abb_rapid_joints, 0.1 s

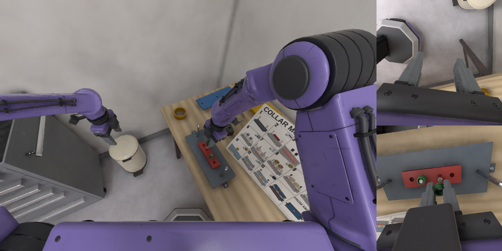R joints 132 -13 10 104 30 -37 -112, 452 -98 910, -10 15 -98, 87 50 -1, 18. L joints 145 49 16 116 -50 -64 -39, 446 315 981, 0 -1 -100, 100 -4 0, 57. Torso joints 815. Base. Head 0 55. Camera 123 0 1520, 57 0 -82, 0 -100 0
T_ROB_R: MoveAbsJ [132.4,-12.9,10.3,103.7,30.2,-37.0,-112.0], vmax, fine, tool0;
T_ROB_R: g_MoveTo 17.9;
T_ROB_L: MoveAbsJ [145.1,49.3,15.6,115.7,-49.5,-63.9,-38.6], vmax, fine, tool0;
T_ROB_L: g_MoveTo 56.7;
Set_torso [815.1];
Set_base [0.0,0.0,0.0];
Set_head [0.0,54.9];

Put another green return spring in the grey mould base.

T_ROB_R: MoveAbsJ [128.6,-13.2,10.2,102.5,29.3,-33.4,-113.2], vmax, fine, tool0;
T_ROB_R: g_MoveTo 0.0;
T_ROB_L: MoveAbsJ [145.2,49.4,15.5,115.8,-49.5,-63.9,-38.6], vmax, fine, tool0;
